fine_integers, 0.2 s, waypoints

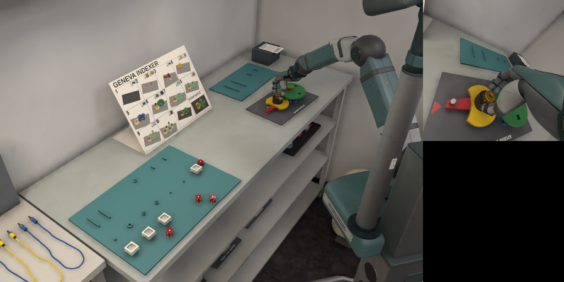R 732 123 74, 7 11 -99, 100 2 7, 36, tips 15 21 125, 24 72 125, 6 72 125. Base. Camera -690 740 960, 78 -17 -60, -22 -98 -1
73202,12317,7441,-21696,-22272,-1968,3635,1504,2105,12471,2371,7248,12500,604,7231,12475,0,0,0

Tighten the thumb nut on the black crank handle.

73286,12473,7499,-20722,-24101,-913,3652,1500,2111,12476,2367,7244,12500,606,7278,12485,0,0,-1
